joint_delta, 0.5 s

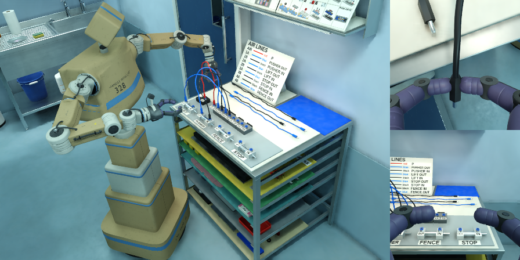R joints 57 74 -57 121 -11 4 172, 481 -204 377, 64 76 -9, 77 -64 0, 40, tips 0 -29 130, 0 28 131. L joints 75 58 -124 24 -48 56 111, 362 631 30, 20 -28 -94, -83 -56 -1, 6, tips 0 12 129, 0 -10 130. Torso joints 583. Base. Camera 1054 -1371 1157, -33 75 -58, 94 33 -10

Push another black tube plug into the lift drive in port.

R503500501500497500502499i500500500 L772605565674231397422494t500488493i500517490 T499 B500500500
